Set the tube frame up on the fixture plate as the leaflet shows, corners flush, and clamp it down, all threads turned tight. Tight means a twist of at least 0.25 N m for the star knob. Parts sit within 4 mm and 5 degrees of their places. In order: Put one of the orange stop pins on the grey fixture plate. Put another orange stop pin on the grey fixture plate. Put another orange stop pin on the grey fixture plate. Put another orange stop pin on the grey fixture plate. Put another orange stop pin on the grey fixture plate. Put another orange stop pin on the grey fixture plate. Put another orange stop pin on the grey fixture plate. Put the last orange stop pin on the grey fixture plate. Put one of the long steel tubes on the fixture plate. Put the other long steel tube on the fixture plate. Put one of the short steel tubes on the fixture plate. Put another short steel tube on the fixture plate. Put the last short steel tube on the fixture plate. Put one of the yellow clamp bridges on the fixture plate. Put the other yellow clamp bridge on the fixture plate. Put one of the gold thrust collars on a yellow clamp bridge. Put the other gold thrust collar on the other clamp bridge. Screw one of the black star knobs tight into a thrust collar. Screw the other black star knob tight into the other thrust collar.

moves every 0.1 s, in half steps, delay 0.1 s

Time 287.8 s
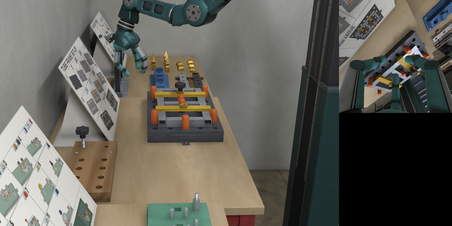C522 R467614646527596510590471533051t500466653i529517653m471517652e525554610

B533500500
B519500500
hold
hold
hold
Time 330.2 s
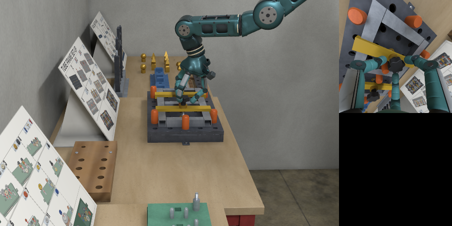C522 R514628611471595495406470484047t500468652i528516652m472516652e576552595

R496498503500378500500
R496500503500380500500
R497500501500378500500
R498500499502378501500
R497500498502378501500
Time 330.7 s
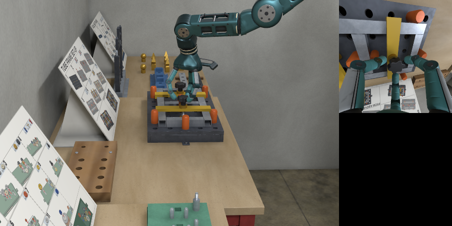C522 R513627611491595471470470409047t500468652i528516652m472516652e575551595

R497502498500380500500
R497500498500388500500
R497500501502428501500
R499500502502472501500
hold
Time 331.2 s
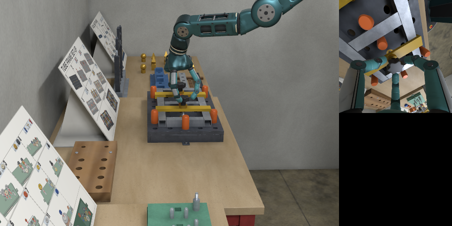C522 R513627611518596477557470423047t500468652i528516652m472516652e575551595

hold
R501500498499506502500t500503500i498499500m502499500
R501500498500514500500t500508500i493496500m506496500
R502500501500522500500t500503500i499499500m502499500
R500498500500534500500t500504499i494496498m506497499
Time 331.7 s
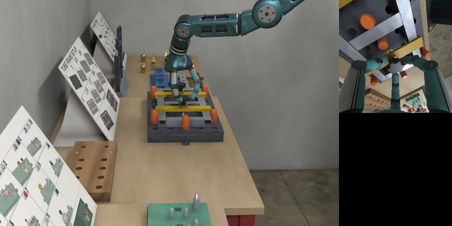C522 R513628611517596476555471422042t500471652i526515652m474515652e576552595

R504500500500564500500t500508497i490494496m510494496
R504500500500594500500t500507498i492495497m508495497
R506500501500612500500t500508497i492495496m509495496
R504500500498614499500i491495496
R504500500498614499500
